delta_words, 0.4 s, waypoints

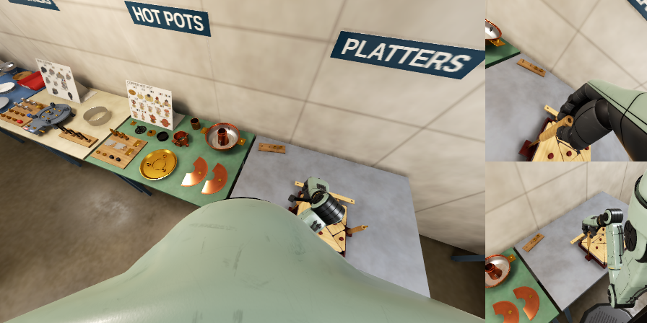R 287 702 264, 2 100 3, 41 -4 91, 9, tips 20 40 148, 32 68 150, 8 69 149, -13 52 68. Base. Camera 1807, 0 84 54, 100 0 0

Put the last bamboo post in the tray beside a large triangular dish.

R down 100 tipaway 0 close 9t506525491i496484493m500491496r500499500 B500500500
